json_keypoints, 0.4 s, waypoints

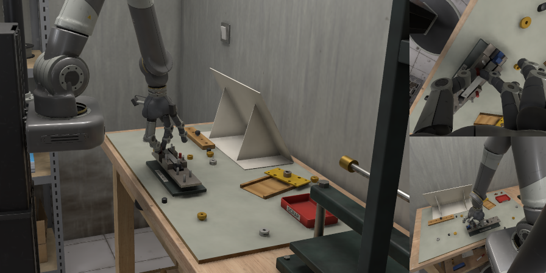R 362 180 102, 6 6 -100, 74 67 9, 4, tips 0 -15 175, 30 94 176, 0 13 177, -30 94 177. Base. Camera 54 -1498 707, 25 91 -32, 97 -25 3
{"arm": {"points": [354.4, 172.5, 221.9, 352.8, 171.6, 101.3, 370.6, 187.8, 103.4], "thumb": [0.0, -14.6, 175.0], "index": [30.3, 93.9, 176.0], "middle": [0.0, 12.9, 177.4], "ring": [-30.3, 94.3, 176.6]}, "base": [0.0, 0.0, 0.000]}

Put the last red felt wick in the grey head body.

{"arm": {"points": [354.8, 172.2, 218.8, 354.7, 172.7, 98.4, 369.4, 186.2, 100.1], "thumb": [0.0, -4.0, 170.3], "index": [30.3, 94.0, 176.0], "middle": [0.0, -2.9, 170.6], "ring": [-30.3, 94.0, 176.7]}}
